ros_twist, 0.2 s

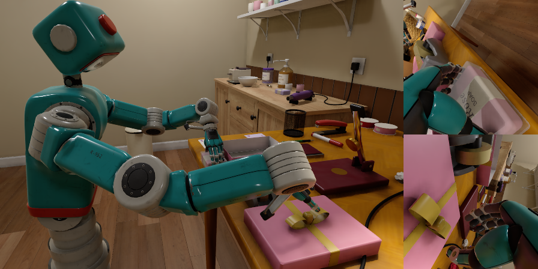R 507 -301 81, 66 -9 -75, 15 99 1, 34, tips 10 9 82, 14 53 83, 3 53 82, -9 53 81, -18 54 72. L 411 43 21, 0 0 -100, 0 100 0, 63, tips 10 18 77, 14 -80 76, 3 -77 80, -8 -78 76, -19 -68 68. Camera 224 -643 354, 21 92 -33, 97 -23 -2

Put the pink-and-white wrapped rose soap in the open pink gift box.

right_twist: {linear: {x: 0.000, y: 0.000, z: 0.000}, angular: {x: 0.00, y: 0.00, z: 0.00}}
right_gripper: {position: 0.034}
right_thumb: {thumb_x: 0.000, thumb_y: 0.000, thumb_z: 0.000}
right_index: {index_x: 0.000, index_y: 0.000, index_z: 0.000}
right_middle: {middle_x: 0.000, middle_y: 0.000, middle_z: 0.000}
right_ring: {ring_x: 0.000, ring_y: 0.000, ring_z: 0.000}
right_little: {little_x: 0.000, little_y: 0.000, little_z: 0.000}
left_twist: {linear: {x: 0.000, y: 0.001, z: 0.047}, angular: {x: 0.00, y: 0.00, z: 0.00}}
left_gripper: {position: 0.063}
left_thumb: {thumb_x: 0.010, thumb_y: -0.124, thumb_z: 0.013}
left_index: {index_x: 0.000, index_y: 0.066, index_z: 0.012}
left_middle: {middle_x: 0.000, middle_y: 0.041, middle_z: 0.007}
left_ring: {ring_x: 0.000, ring_y: 0.009, ring_z: 0.004}
left_little: {little_x: 0.000, little_y: 0.000, little_z: 0.000}
